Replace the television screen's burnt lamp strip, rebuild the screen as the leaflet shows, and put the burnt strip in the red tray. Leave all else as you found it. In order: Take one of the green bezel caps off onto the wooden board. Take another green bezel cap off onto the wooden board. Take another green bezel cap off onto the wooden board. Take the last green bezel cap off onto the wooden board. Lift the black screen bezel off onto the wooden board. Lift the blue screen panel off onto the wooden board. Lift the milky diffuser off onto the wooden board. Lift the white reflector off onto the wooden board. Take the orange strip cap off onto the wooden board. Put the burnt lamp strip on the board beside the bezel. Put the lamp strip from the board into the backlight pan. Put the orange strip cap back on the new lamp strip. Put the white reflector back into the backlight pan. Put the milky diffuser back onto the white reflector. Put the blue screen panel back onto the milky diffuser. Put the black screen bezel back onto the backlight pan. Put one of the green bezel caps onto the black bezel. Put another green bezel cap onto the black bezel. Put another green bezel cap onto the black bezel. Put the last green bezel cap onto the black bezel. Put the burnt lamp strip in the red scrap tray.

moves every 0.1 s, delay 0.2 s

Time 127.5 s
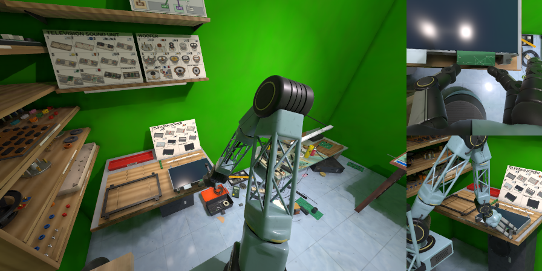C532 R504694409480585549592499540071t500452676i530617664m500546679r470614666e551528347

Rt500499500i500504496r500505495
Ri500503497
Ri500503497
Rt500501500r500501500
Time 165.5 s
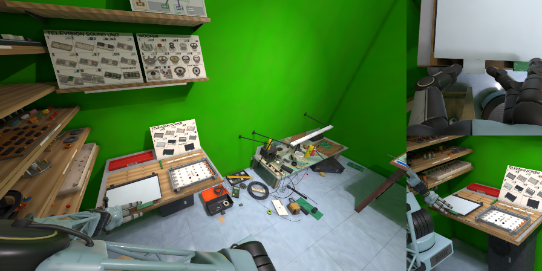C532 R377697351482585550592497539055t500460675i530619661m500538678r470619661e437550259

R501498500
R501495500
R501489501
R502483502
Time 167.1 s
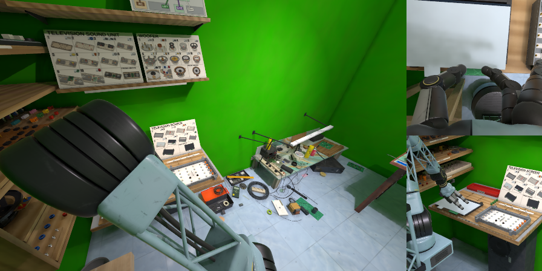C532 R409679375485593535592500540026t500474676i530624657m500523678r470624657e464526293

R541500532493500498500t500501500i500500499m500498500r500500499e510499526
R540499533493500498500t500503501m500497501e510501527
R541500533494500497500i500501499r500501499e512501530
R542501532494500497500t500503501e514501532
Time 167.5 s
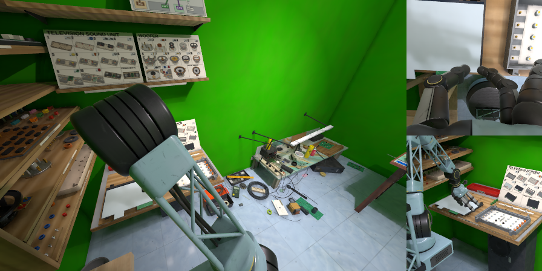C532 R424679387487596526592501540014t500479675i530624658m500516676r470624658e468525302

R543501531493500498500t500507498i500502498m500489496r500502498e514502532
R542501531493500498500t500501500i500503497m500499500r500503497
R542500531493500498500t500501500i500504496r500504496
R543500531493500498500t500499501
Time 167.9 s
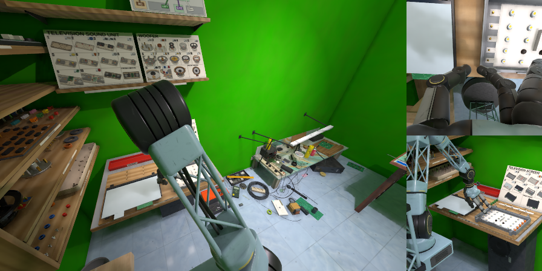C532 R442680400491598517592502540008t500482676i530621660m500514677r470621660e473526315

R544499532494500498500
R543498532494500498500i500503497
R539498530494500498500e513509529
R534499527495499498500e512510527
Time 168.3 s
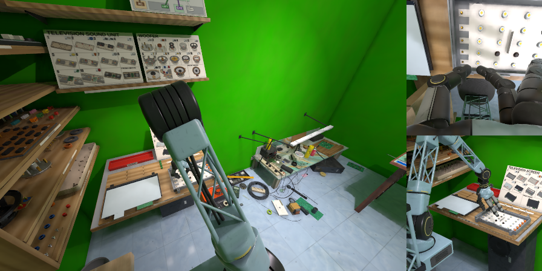C532 R460680413493600507591503540009t500483676i530621660m500515678r470621660e478528328

R526499521496500498500i500503497e508508520
R517499513497500499500e504506513
R509499507i500503497
Ri500503497
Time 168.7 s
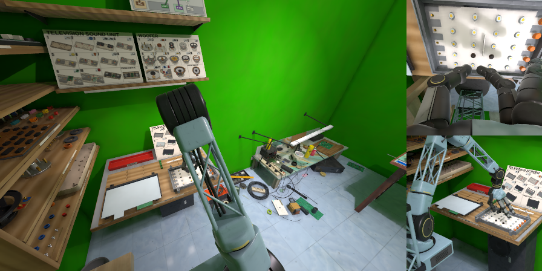C532 R475679425496600499591504540009t500483676i530619662m500515678r470621660e483533340

Ri500506494
hold
hold
hold
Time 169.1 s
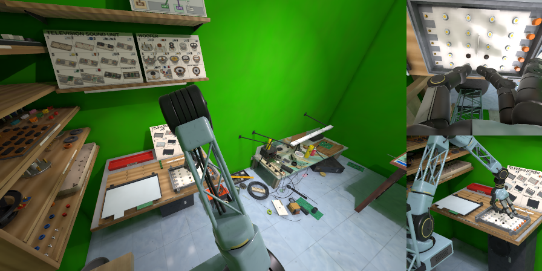C532 R477679426496600498591504540009t500483676i530618663m500515678r470621660e484533341

R499505505
R497510512
R496518521
R495523526
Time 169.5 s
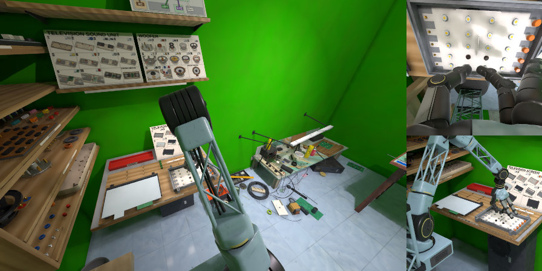C532 R477680428496600499591504540009t500483676i530619662m500515678r470621660e483534342

R496526524
R497526518t500501500r500504497
R499522509i500505496m500499500r500505496
R500517503r500503497
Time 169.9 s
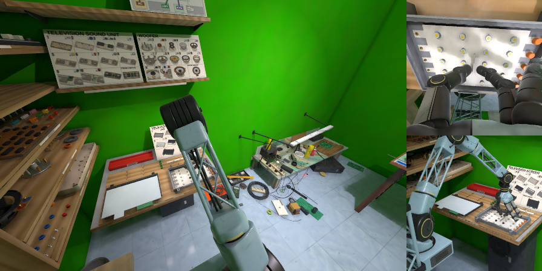C532 R475690437497600498591504540009t500483676i530619662m500515678r470621660e480543351

R500510500t500501500i500505496
R500506499i500504497r500501499
Rr500503497
hold
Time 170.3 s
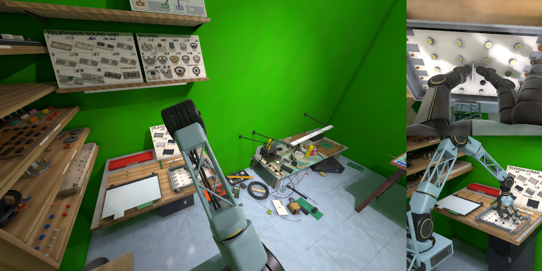C532 R474696439496600499591504540007t500483676i530624658m500514678r470622659e479548356

Rm500497501r500502498
Rm500496501
Rm500496501
Rm500495500
Rt500506498i500499500m500493497r500502498
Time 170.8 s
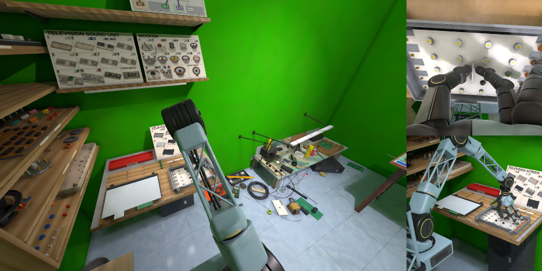C532 R475696439496600499591504540004t500483676i530624658m500511678r470622660e479547356

Rt500511495i500496503m500487493r500498502
Rt500515494i500493506m500482490r500494505
Ri500493505r500492506
Ri500494504m500482491r500492506
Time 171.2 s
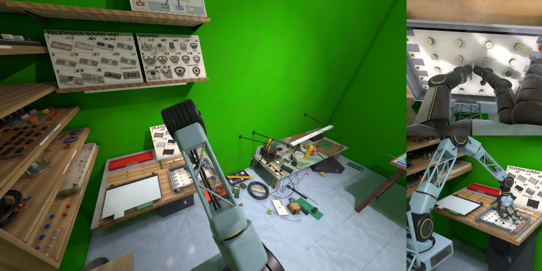C532 R474696439496600499591504540000t500485675i530619662m500507677r470621661e479547356

Ri500495503r500494504
R500500499i500492505
R500497499i500492505
R500492499i500492505r500503498
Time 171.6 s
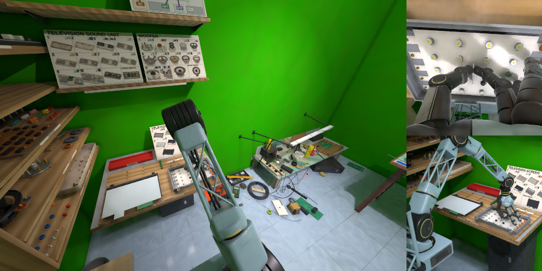C532 R474696439496600499591504540000t500486675i530611668m500507677r470608670e479548356

R499485500
R498478500
R493475498
R486476493
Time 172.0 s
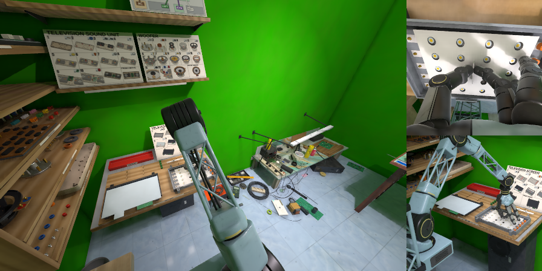C532 R474693439496600498591504540000t500486675i530602674m500507677r470605672e479546354

R476481488
R465488483
R458494478
R453497476
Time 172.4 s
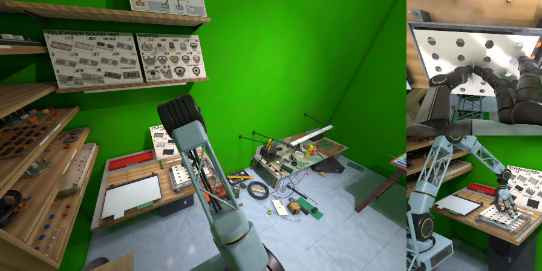C532 R467683435496600499591504540000t500486675i530601674m500507677r470606672e477540346

R452498475
R452499475
R453499476
R452499477
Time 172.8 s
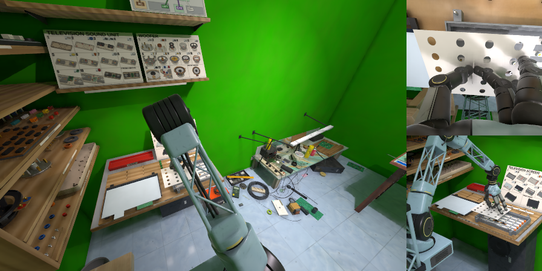C532 R447682425496600499591504540000t500486675i530601674m500507677r470606672e469539337

R452499477
R451499477
R451499477
R452499478
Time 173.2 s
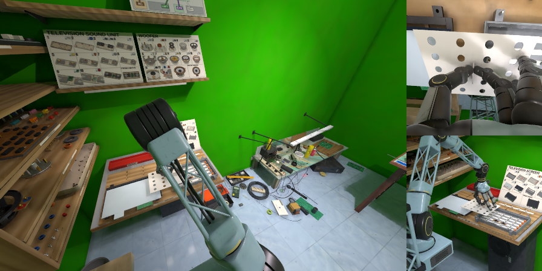C532 R429681416497600499591504540000t500486675i530601674m500507677r470606672e463540332

R453500478
R453500478e479509484
R454500477e479510483
R454502476500500501500
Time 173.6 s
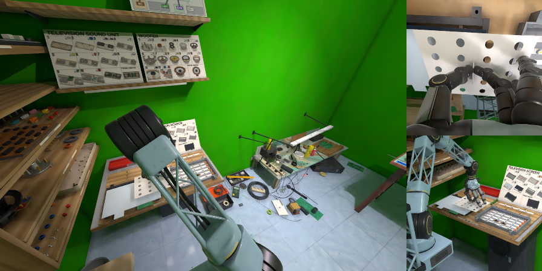C532 R406681405497600499591504540000t500486675i530601674m500507677r470606672e452544323

R458505478
R463509481
R472514485
R481518490
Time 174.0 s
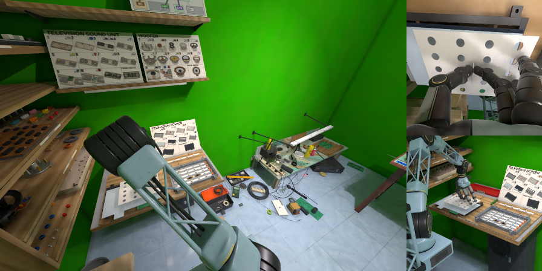C532 R389682397496600499591504540000t500486675i530601674m500507677r470606672e446548319

R491519494
R496516498
R500511500
R501505501
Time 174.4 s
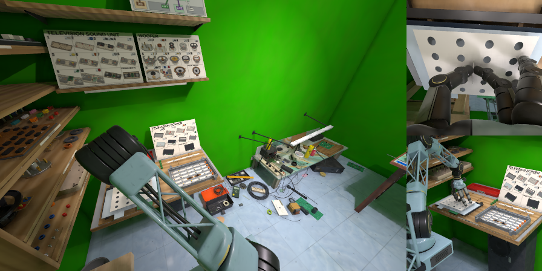C532 R380689392496600498591504540000t500486675i530601674m500507677r470606672e441554317

R501501500
hold
hold
Rt500506498m500490496r500501499
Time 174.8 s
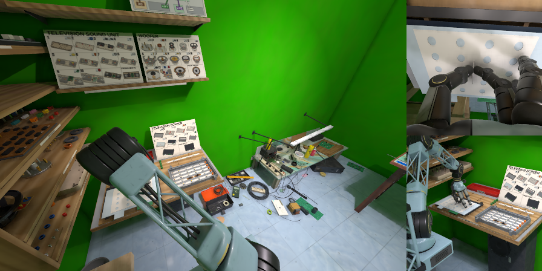C532 R380692392496600499591505540000t500486675i530601674m500507677r470605672e440555318

Rt500499500m500499500r500501500
Rm500501500r500501500
hold
R500502500t500499500m500501500
Rm500501500
Rt500497500m500503500
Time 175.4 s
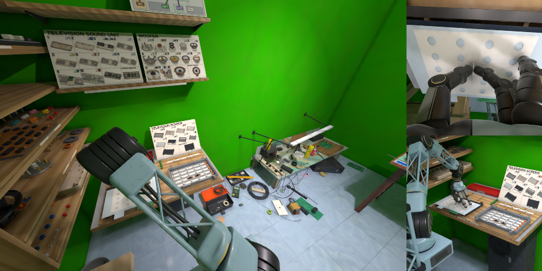C532 R380692392496600499591505540000t500485675i530601674m500509677r470606672e440555318

Rt500497500
Rt500496500m500503500
hold
R501499500m500503501
R501495500
R500489500t500498502i500522485m500505502r500514490
R501482500t500499500i500524483m500501500r500520485
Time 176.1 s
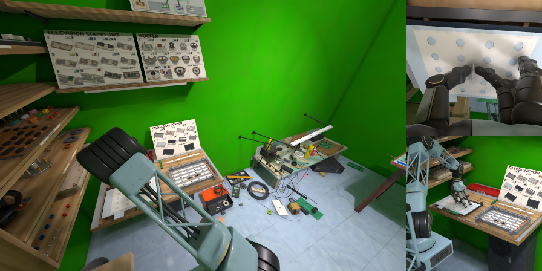C532 R380692392496600499591504540007t500482675i530601674m500512677r470605672e440555318

R501480500t500505499i500514489m500492497r500515489
R501483500t500502500i500507494m500501500r500509492
R500489500t500503499i500502498m500496499r500503497
R500495500t500500501i500505496m500505502r500503497
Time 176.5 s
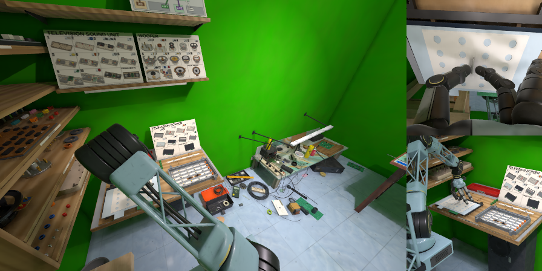C532 R381684392496600499591504540004t500483675i530619662m500510676r470622660e442551316

Ri500504496
Rt500499501i500503497
hold
Rt500496502m500505502
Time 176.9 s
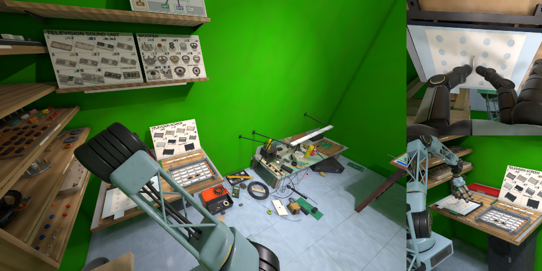C532 R381683392496600499591504540008t500483676i530624658m500514678r470624657e443550316

Rt500478507m500522506
Rt500455508m500543506
Rt500436500m500561500
Rt500447495m500548496
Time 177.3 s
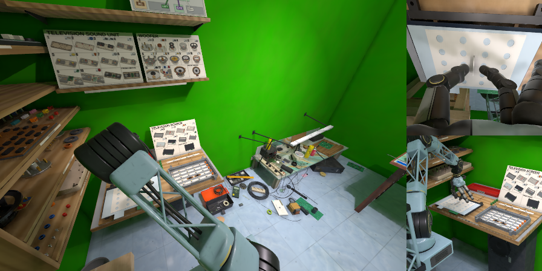C532 R381683392496600499591504540033t500471680i530625657m500528683r470625657e443550316

Rt500466492m500534493
Rt500482494
Rt500490496
hold
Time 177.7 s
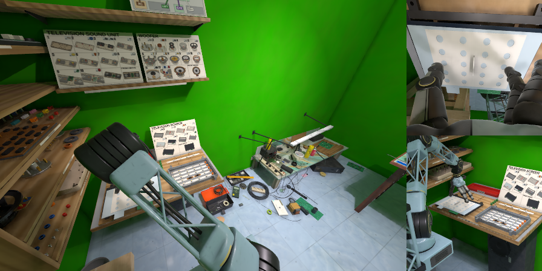C532 R381683392496600499591504540152t500412678i530625657m500588679r470625657e443550316

R503499501500501500500t500502499m500497500
R507498502500502499500t500506500m500494500
R516497506500503498500t500509500m500491500
R527498509500505498500t500510499m500490499
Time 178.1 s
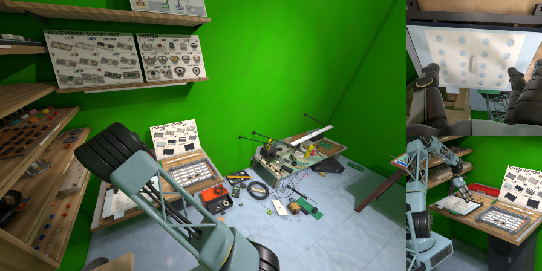C532 R381683392496600499592504539152t500410677i530625657m500588679r470625657e443550316

R538498514500507497500t500509499m500490499
R545498517500509497500t500508499m500490499
R549499519499510496500t500507500m500490500
R551500520499511496500t500507500m500490500
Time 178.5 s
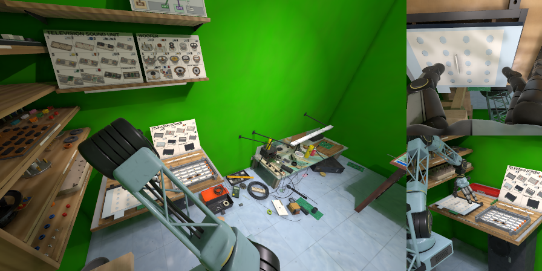C532 R394682397499600499595501532129t500422676i530625657m500574678r470625657e446548317

R550499520500510496500t500507500m500489500
R551499520500510496500t500507500m500489500
R551500519500510495500t500508499m500489500
R550500519500510495500t500508499m500489500
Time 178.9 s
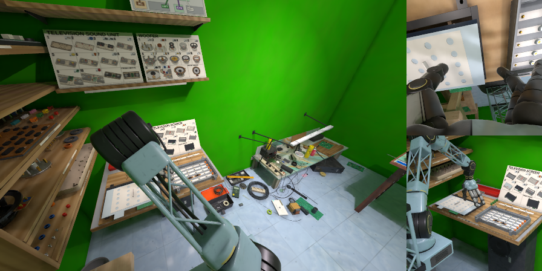C532 R415682405504600498599497517108t500430676i530625657m500561678r470625657e451545321

R550500518500510495500t500509500m500489498
R551499519499511496500t500509500m500489493e505502511
R552499520499511496500t500509500m500489488
R549500520500510496500t500509500m500490485
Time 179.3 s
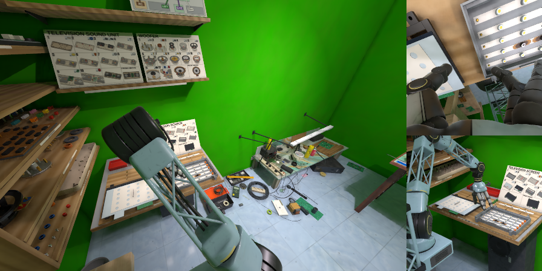C532 R440681414510599496599490499082t500440676i530625657m500545675r470625657e455544327

R549500520500510495500t500509499m500490489
R549500519500510495500t500510495m500490495
R549500519500510496500t500511490m500490499
R549501520500510496500t500511485m500490499
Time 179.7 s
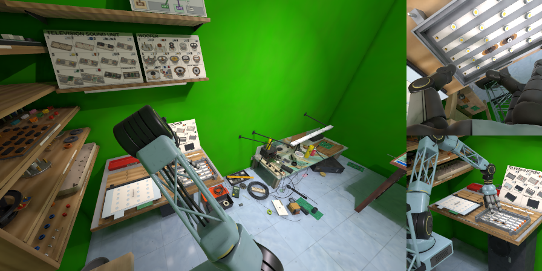C532 R461681423515599494597484484057t500451674i530625657m500532661r470625657e458546333

R549502520499510496500t500510487
R549502520499510495500t500510492m500495500
R550500520500510495500t500508496m500495500
R550499520500510496500t500506499
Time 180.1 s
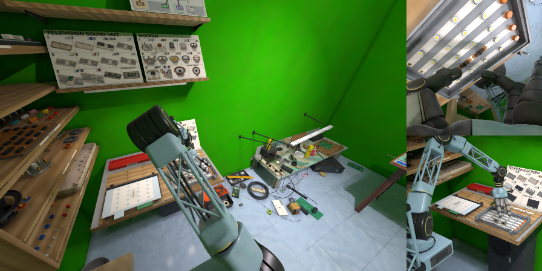C532 R482682431519598490593478470033t500465659i530625657m500522660r470625657e461549342

R548500519500510496500t500505500
R545505516500509496500t500506501
R536509513500507497500
R527512510500505498500t500505500
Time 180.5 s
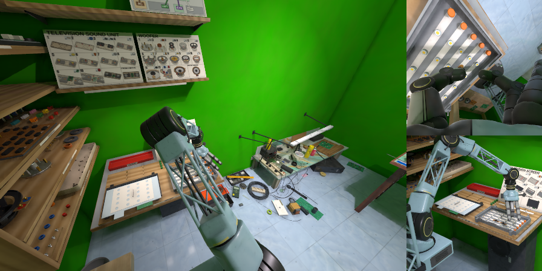C532 R500682438523596487587474459023t500472657i530625657m500518660r470625657e464553350

R518512507501504498500t500505500
R509510504t500505500
R503507501t500501499i500499501m500497499r500499501
R501503500500500500500t500503498i500495504m500493497r500495504
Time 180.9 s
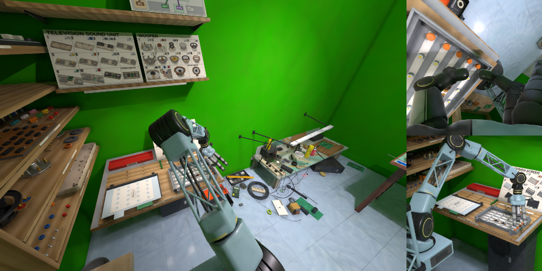C532 R510687442525596486583471452018t500477658i530625657m500518660r470625657e467558357

Rt500499500i500501500m500499500r500501500
Rt500501500m500502501
Rt500501501
R500503500i500501499
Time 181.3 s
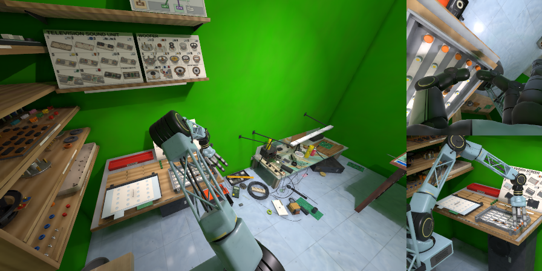C532 R511688442525596485583471452013t500479657i530624658m500515659r470624657e467560358

R500508499
R500514499
R500517500
R500518500
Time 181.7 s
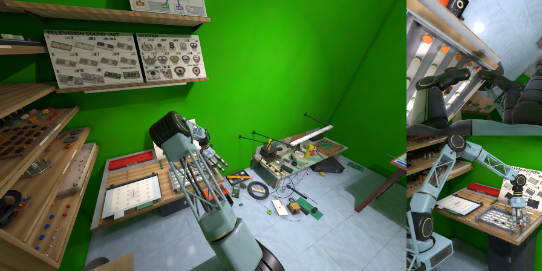C532 R511691442525596486583471452014t500480658i530624657m500517660r470625656e467561359

R500515500
R500511501
R500507501
R499505500
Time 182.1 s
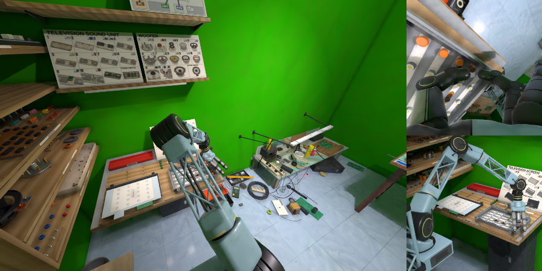C532 R511698442525596485583471452014t500480658i530624657m500517660r470625656e466565362

hold
hold
Rt500502500m500499500
Rt500505500m500495500
Rt500505500
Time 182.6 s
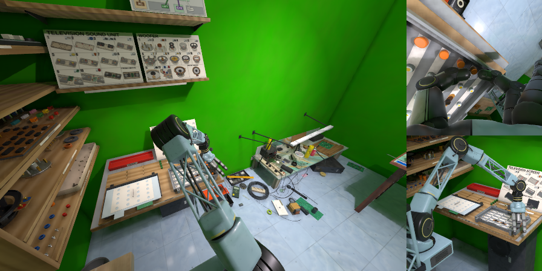C532 R510699442525596486583471452013t500481658i530624657m500517660r470625656e466565362

Rt500505500m500495500
Rt500501499m500497499r500499501
Rt500505496i500496504m500491494r500494505
Rt500508494i500493506m500485490r500493506
Rt500510493i500493506m500483489r500493506
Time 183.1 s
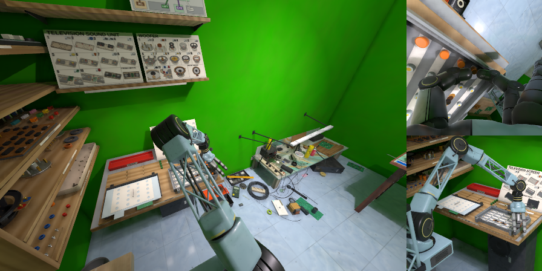C532 R510699442525596486583471452008t500483659i530624657m500515661r470625657e466565362

Rt500511494i500492506m500482490r500492506
Ri500492506m500482489r500492506
Ri500492506r500492506
Ri500492505r500492505
